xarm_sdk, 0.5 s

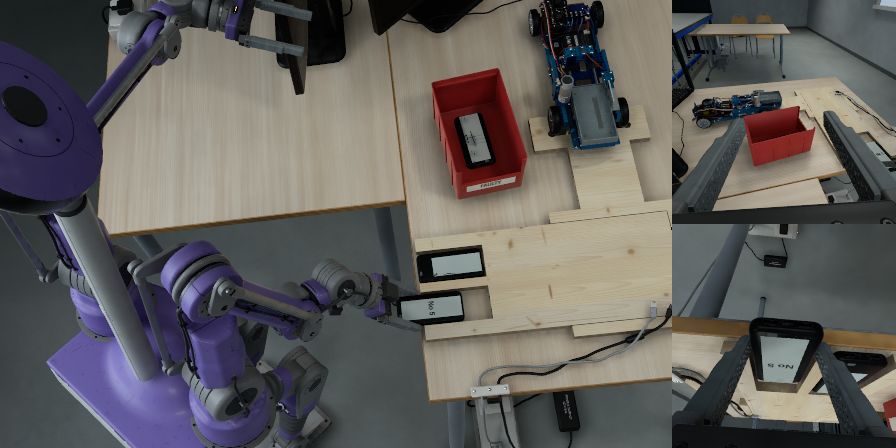R 295 -314 18, 41 -40 -82, 70 71 1, 66. L 494 93 408, 50 -82 -27, -83 -54 11, 80. Camera -141 -775 1719, 25 38 -89, 65 -75 -13
right.set_servo_cartesian([295.4, -313.7, 18.4, 179.5, 34.6, 135.0])
right.set_gripper_position(697)
left.set_servo_cartesian([494.1, 93.1, 407.6, 158.0, -73.4, -35.7])
left.set_gripper_position(850)

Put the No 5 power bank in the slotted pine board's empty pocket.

right.set_servo_cartesian([295.2, -313.6, 14.3, 179.8, 34.8, 135.5])
right.set_gripper_position(845)
left.set_servo_cartesian([493.8, 93.3, 407.7, 157.9, -73.4, -35.7])
